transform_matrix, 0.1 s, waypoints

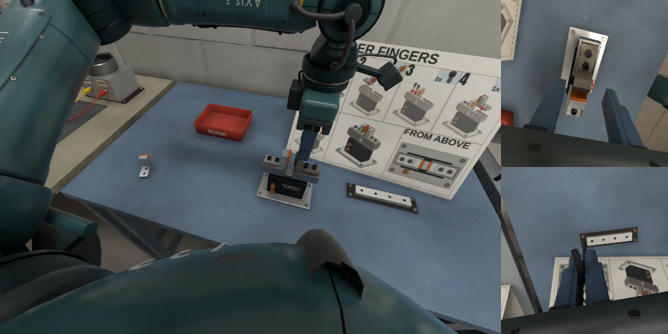R 372 -270 1106, 0 1 -100, -10 99 1, 5. L 396 4 1020, 0 0 -100, -100 0 0, 42. Base. Head 17 50. Camera 103 22 1280, 62 19 -76, 29 -96 0
right matrix: -0.995 -0.102 0.000 0.372 -0.102 0.995 0.006 -0.270 -0.001 0.006 -1.000 1.106; gripper: 0.005
left matrix: 0.000 -1.000 0.000 0.396 -1.000 0.000 0.003 0.004 -0.003 0.000 -1.000 1.020; gripper: 0.042
base: 0.000 0.000 0.000
head: 0.296 0.870

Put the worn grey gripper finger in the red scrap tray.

right matrix: -0.997 -0.079 -0.002 0.371 -0.079 0.997 0.002 -0.274 0.001 0.002 -1.000 1.106; gripper: 0.000
left matrix: -0.003 -1.000 -0.004 0.396 -1.000 0.003 0.002 0.004 -0.002 0.004 -1.000 1.014
head: 0.285 0.864
